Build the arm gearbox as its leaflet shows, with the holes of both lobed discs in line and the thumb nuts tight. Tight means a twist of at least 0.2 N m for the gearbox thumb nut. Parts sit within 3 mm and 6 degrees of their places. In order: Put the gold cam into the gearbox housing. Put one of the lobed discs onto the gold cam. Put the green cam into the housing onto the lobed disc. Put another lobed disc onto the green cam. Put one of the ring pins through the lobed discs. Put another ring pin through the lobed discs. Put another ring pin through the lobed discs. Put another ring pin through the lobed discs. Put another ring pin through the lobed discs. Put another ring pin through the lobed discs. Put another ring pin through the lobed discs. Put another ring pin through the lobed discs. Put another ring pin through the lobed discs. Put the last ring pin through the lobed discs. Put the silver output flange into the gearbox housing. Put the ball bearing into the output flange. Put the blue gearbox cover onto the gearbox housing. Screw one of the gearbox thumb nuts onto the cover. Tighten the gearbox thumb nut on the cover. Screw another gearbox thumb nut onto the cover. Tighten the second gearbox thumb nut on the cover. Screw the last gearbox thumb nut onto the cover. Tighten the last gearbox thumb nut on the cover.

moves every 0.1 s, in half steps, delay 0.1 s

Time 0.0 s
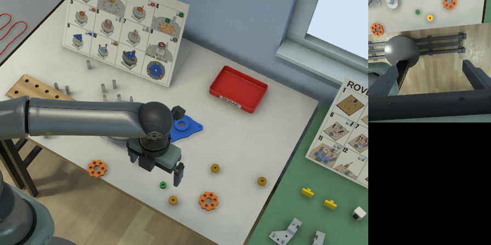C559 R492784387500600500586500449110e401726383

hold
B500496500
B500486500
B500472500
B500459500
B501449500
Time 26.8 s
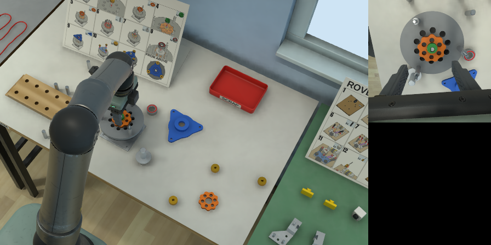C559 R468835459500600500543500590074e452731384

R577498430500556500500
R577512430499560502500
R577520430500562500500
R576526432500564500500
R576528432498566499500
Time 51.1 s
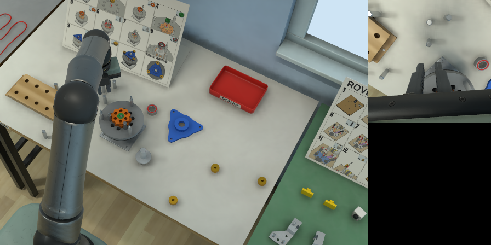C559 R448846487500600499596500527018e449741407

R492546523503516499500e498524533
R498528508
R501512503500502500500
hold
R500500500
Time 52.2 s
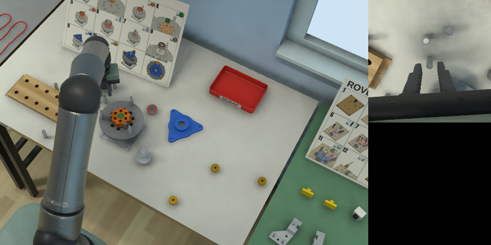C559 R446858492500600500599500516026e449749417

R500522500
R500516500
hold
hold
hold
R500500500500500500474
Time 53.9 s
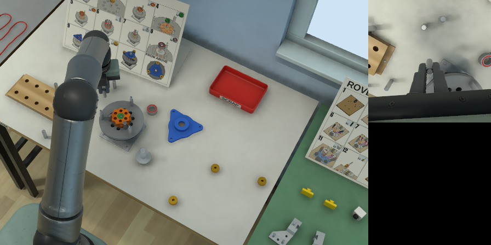C559 R448844486500600500599500514011e448741407

R526454430499504502500
R524478433498504499500
R518502453
R508518480
R502522496
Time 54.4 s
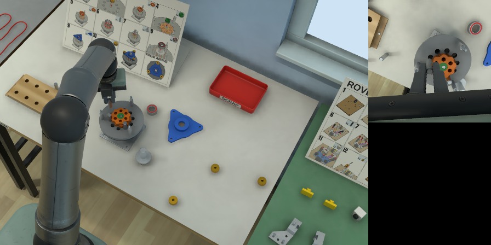C559 R454835469500600500599500511011e446732391

hold
hold
hold
R500506500
R501512498
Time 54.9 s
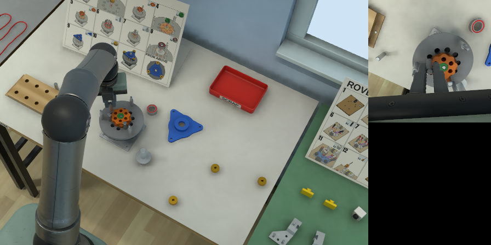C559 R455838469500600500599500511011e446733392

R501516498
R500516500502500501500
R499518502
R500522500
R500524500
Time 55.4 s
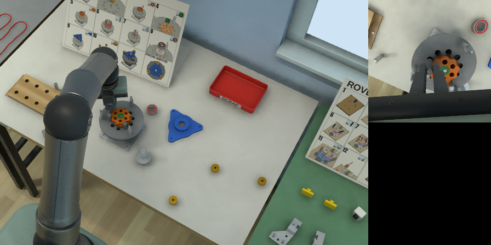C559 R455842469500600500599500511011e447734393

R500522500
R500514500
hold
hold
R500502500500500500510
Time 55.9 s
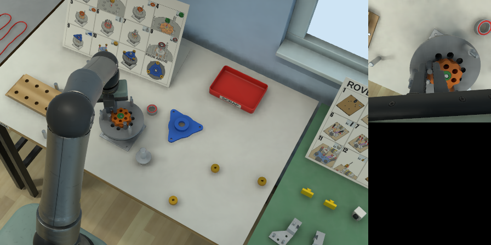C559 R455846469500600501599500511011e448735395

R500502500500500500507
R500502500
hold
R500492500
R500478500
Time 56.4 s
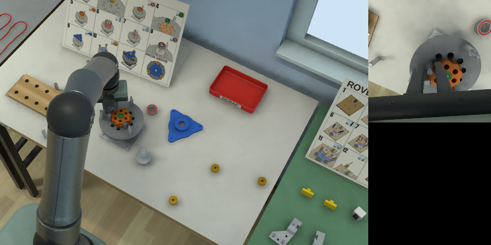C559 R455846469500600500599500511018e448735395

R500470513500504500500
R499474540500508500500
R498492569498512499500
R497508588498516499500
R496522597500520500500
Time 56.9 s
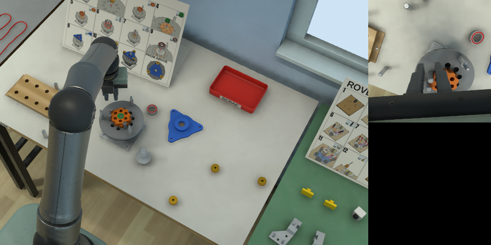C559 R454841480500600500600500503018e448737399

R496528597502522501500
R497534591502522501500
R498540582500520500500
R497542562501514498500
R497538537503508499500
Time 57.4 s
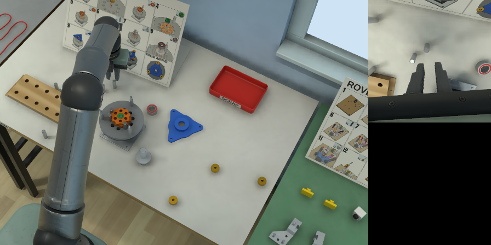C559 R453850504500600499599500484018e449753421

R499524515
hold
R500502500
hold
hold
R501508498500514500508
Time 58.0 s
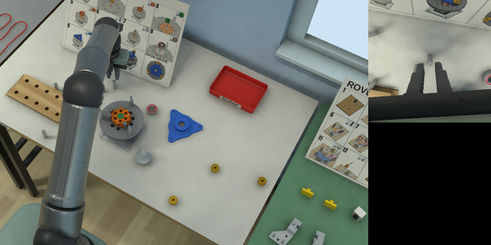C559 R453855507500600500598500482018e449758425

R501518498500526500500
R500524500500524500500
R500526500500516500500
R498526499500508500500
R498522499
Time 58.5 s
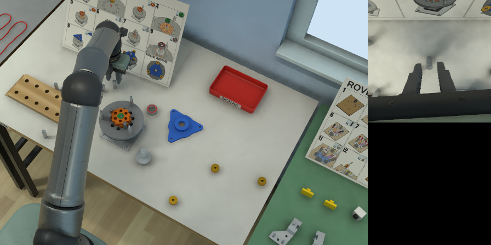C559 R453859507500600500594500466026e448759427

R500512500
hold
hold
hold
R500500500500500500474
hold
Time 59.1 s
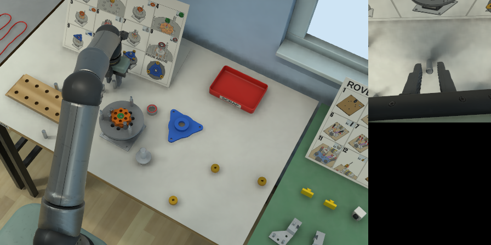C559 R453862507500600500594500465026e448760428

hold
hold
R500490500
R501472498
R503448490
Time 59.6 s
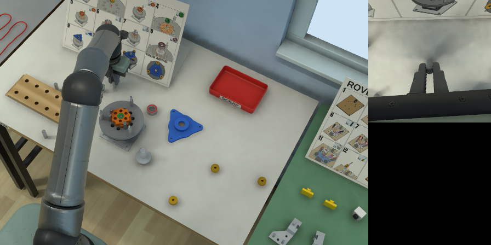C559 R453861507500600500594500465011e448760428

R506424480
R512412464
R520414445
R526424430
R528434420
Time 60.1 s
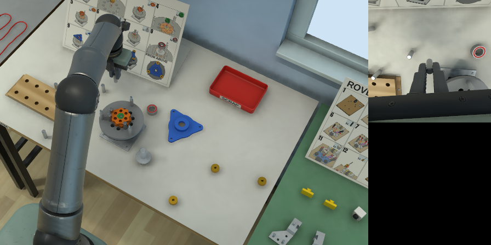C559 R457840497500600501594500465011e447748416

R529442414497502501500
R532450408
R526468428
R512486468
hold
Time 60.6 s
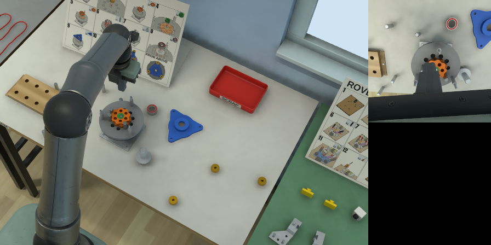C559 R464827476500600501593500464000e446734395

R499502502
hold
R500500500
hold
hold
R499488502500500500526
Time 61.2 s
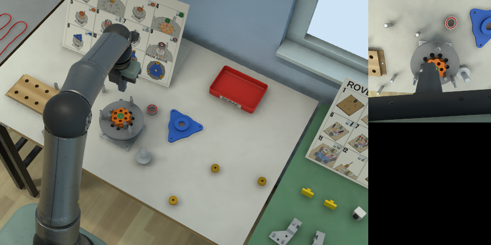C559 R464827476500600500593500464000e446734394

R499482506500498500500
R492512519500490500500
R488552532500482500500
R486578540500472500500
R487586538500466500500
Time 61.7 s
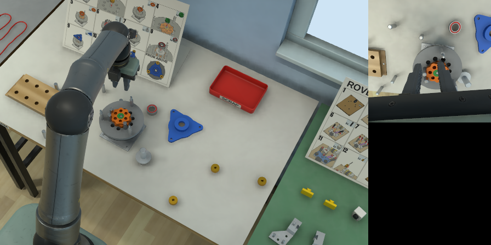C559 R462830480500600500596500471026e447736399

R489588530500468500500
R493582521502472501500
R496562512502482501500
R498540504501490498500
R497520501
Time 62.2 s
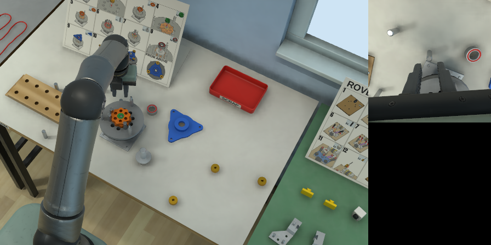C559 R460852488499600499600501497026e452745411

hold
hold
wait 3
R503500499
hold
hold
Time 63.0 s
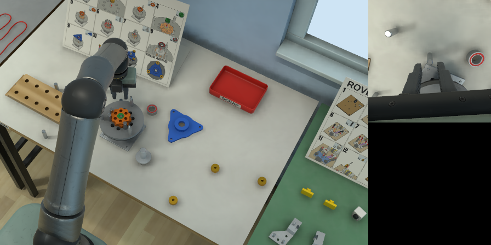C559 R460855488500600500600500499026e452746412

hold
R499510502
R501522503
R501526503
R500524500
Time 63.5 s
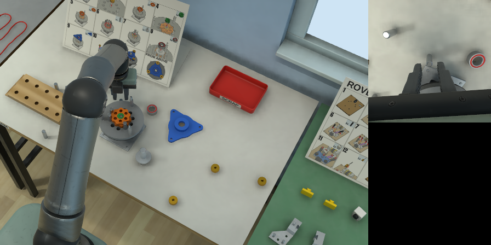C559 R460857488500600500600500499026e452747414

R500522500
R500520500
R500512500
hold
hold
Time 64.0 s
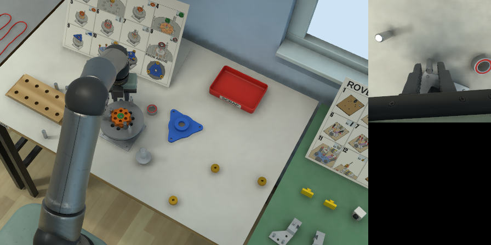C559 R460862488500600500600500499026e453749416

R500500500501500503474
hold
R500500500500500500500
hold
R500498500
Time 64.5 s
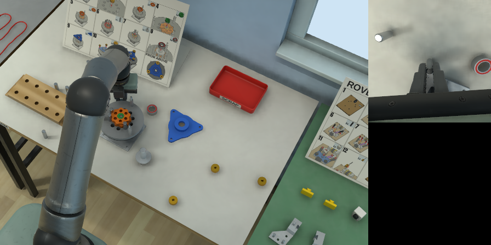C559 R460862488499600500600501499011e453749416

R500484500
R500464500
R499440497
R499422493500502500500
R498412483
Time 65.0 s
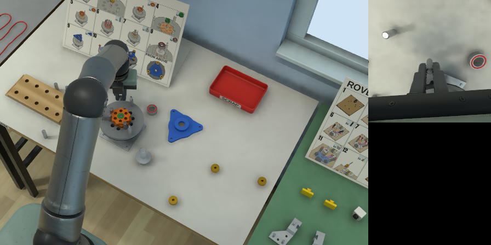C559 R460855488500600500600500499011e452746412

R496410473500502500500
R495418454500504500500
R491434435
R487460417497502501500
R487486409497502501500
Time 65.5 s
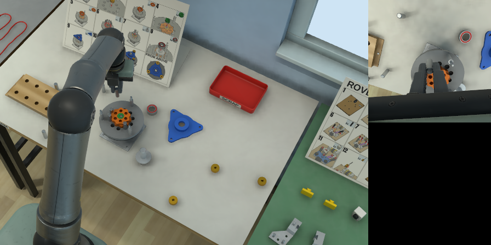C559 R459832477500600501600500497011e447735396

R488510419
R489528435500502500500
R494534463
R498530486
R501518498
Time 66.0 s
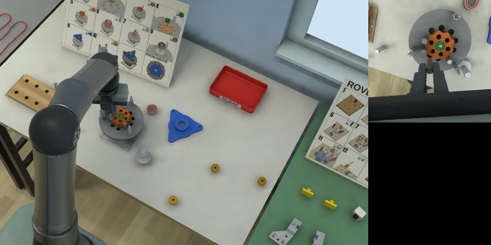C559 R456835458500600501600500495011e442729382

hold
hold
hold
R499506502
R499512502
R500514500
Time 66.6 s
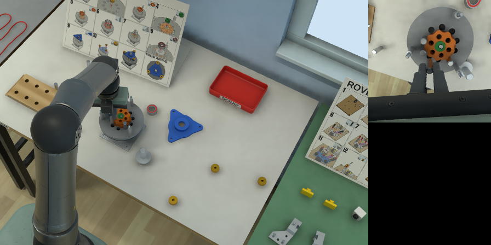C559 R456838458500600500600500495011e443729384

R500516500
R500520500
R500524500
R501524498
R500522500
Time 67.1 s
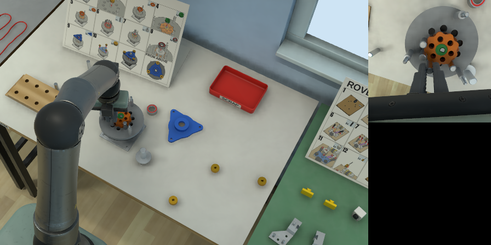C559 R456843458500600500600500495011e444730387

R500512500
hold
hold
R500502500498500499510
R500502500498500499508
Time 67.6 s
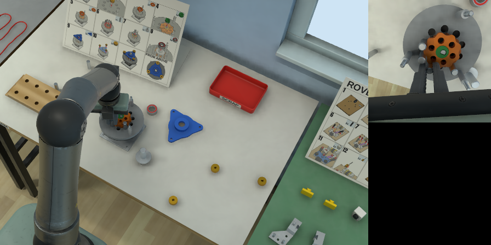C559 R456846458500600500600500495011e445731388

hold
hold
R499492502
R499480502
R496464500
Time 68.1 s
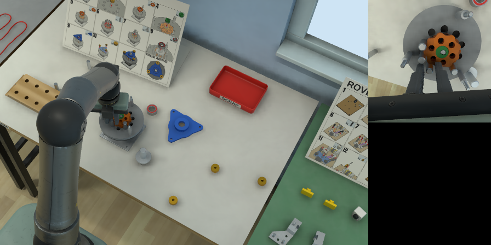C559 R456845459500600500600500495019e444731388

R491450500
R469452504
R438466510500498500500
R417492513500496500500
R412516513500496500500
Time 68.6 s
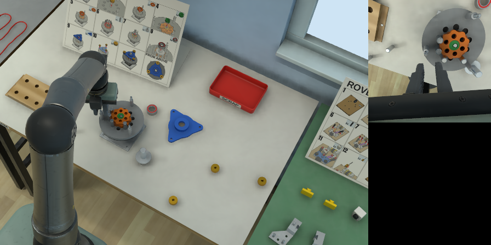C559 R446834460500600500600500496019e440729383

R415536512
R417548511500498500500
R429554510502496501500
R444560507
R464556504
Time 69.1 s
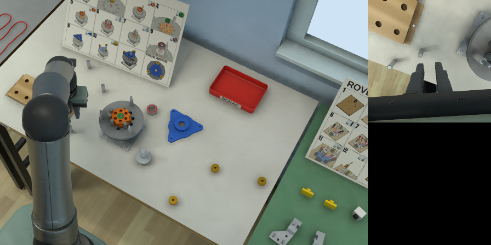C559 R424846463500600500600500499019e437731391

R483544502
R495526502
R500510500
hold
hold
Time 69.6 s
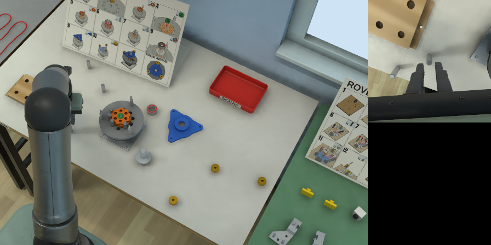C559 R421854463500600500600500499019e436734398

R500500500
R500506500498500499507
R500518500
R499524502
R499526502
R499524502
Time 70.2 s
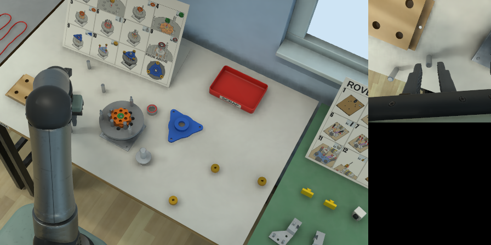C559 R421858463500600500600500499026e436736400

R500522500
R499516497
hold
R500500500
hold
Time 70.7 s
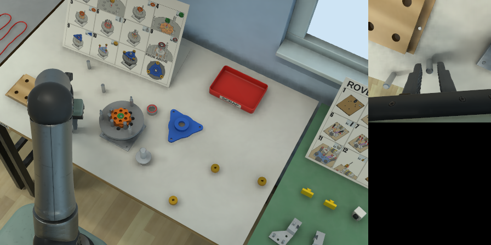C559 R421862463500600500600500499026e436738403

hold
R500500500500500500475
hold
hold
hold
R500490500
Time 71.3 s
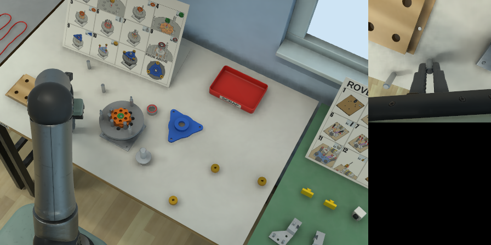C559 R421862463500600500600500499011e436738403

R500474500
R506450501
R514426503
R529412506
R545412510500502500500
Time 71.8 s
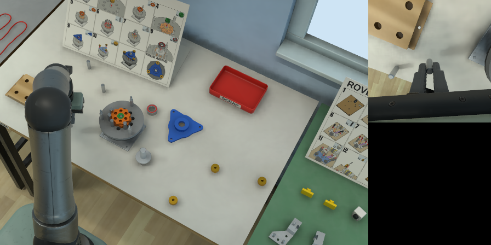C559 R422852463500600500600500499011e436734396

R561420514
R573430516499502502500
R583440519500502500500
R590450518500504500500
R595464521
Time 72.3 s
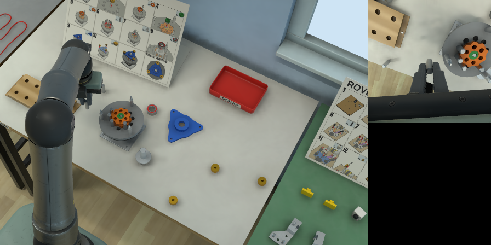C559 R440831467500600500600500497011e439730387

R599482522
R586512518498502499500
R560546511
R532560508
R513550505
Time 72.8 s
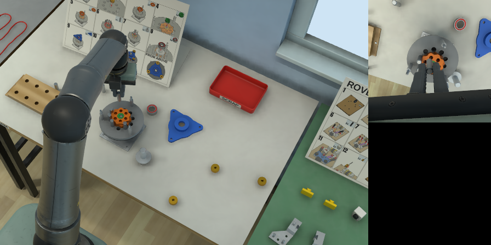C559 R463830472499600499600501495011e447733392

R502530501
R498512499
hold
hold
R500506500
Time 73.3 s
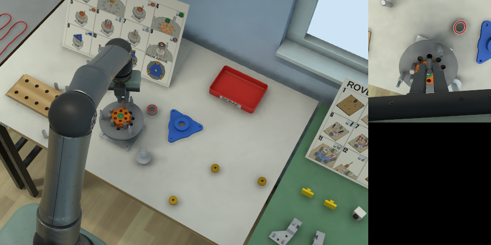C559 R464838473500600499600500495011e449735395

R500512500
R500514500
R500516500
R500520500
R500524500
